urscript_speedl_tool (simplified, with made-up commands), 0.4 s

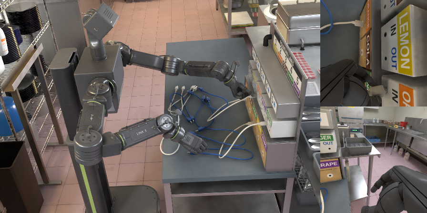R 78 966 1149, 37 82 43, 76 0 -65, 18, tips 12 18 105, 13 60 105, 6 37 62, -8 34 55, -18 33 50. L 353 983 1517, 78 32 -54, -2 -84 -54, 4, tips 8 -28 104, 13 -52 106, 6 -37 53, -9 -36 47, -18 -36 43. Base. Camera 1178, -5 55 83, 100 9 0

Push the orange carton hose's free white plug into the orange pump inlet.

right: speedl(in_tool([0.000, 0.000, 0.000, 0.00, 0.00, 0.00]), a=5)
right: rq_move(200)
right: set_thumb([0.000, 0.000, 0.000])
right: set_index([0.000, 0.000, 0.000])
right: set_middle([0.000, 0.000, 0.000])
right: set_ring([0.000, 0.000, 0.000])
right: set_little([0.000, 0.000, 0.000])
left: speedl(in_tool([-0.001, 0.000, -0.001, -0.10, 0.38, -0.19]), a=5)
left: rq_move(255)
left: set_thumb([0.000, 0.000, 0.000])
left: set_index([0.000, 0.000, 0.000])
left: set_middle([0.000, 0.000, 0.000])
left: set_ring([0.000, 0.000, 0.000])
left: set_little([0.000, 0.000, 0.000])
set_base([0.000, 0.000, 0.000])
